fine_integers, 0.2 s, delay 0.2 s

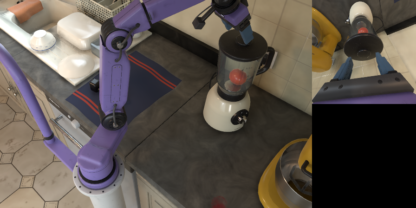R 485 -139 421, 48 -15 -87, 28 96 -1, 68. Camera -216 -473 971, 47 45 -76, 68 -74 -2
48469,-13895,42075,3623,25955,-1106,6846

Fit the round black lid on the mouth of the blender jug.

40807,-11665,43708,3623,25955,-1106,9400
